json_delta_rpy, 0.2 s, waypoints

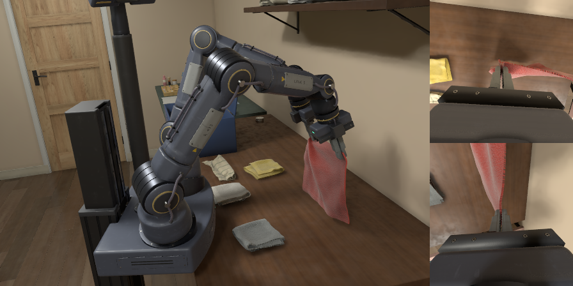R 572 10 273, 33 9 -94, 91 24 34, 3. L 526 196 269, 32 10 -94, 26 -96 -1, 4. Base. Camera 280 -1062 711, -7 94 -33, 100 5 -8

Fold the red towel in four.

{"right": {"position": {"x": 0.5, "y": -0.8, "z": 0.1}, "rotation": {"roll": -0.4, "pitch": 0.0, "yaw": 0.2}, "grip": 0.01}, "left": {"position": {"x": -0.9, "y": 1.1, "z": 0.2}, "rotation": {"roll": 0.2, "pitch": 0.0, "yaw": 0.2}, "grip": 0.01}, "base": {"forward": 0.0, "left": -0.1, "turn_left": 0.0}}
